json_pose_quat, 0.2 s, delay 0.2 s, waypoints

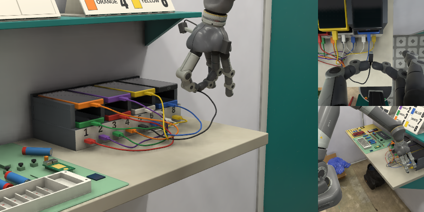R 656 92 108, 26 2 -96, -2 -100 -3, 4, tips 0 -15 159, 30 94 176, 0 12 160, -30 98 176. Camera -204 1061 352, 70 -68 -22, -70 -72 -1
{"arm": {"position": [0.656, 0.092, 0.108], "rotation": [0.013, -0.991, 0.013, -0.133], "gripper": 0.004, "thumb": [0.000, -0.015, 0.159], "index": [0.030, 0.094, 0.176], "middle": [0.000, 0.012, 0.160], "ring": [-0.030, 0.098, 0.176]}}

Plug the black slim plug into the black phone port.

{"arm": {"position": [0.701, 0.099, 0.106], "rotation": [0.026, -0.990, -0.031, -0.134], "gripper": 0.000, "thumb": [0.000, -0.004, 0.151], "middle": [0.000, -0.006, 0.149], "ring": [-0.030, 0.098, 0.175]}}
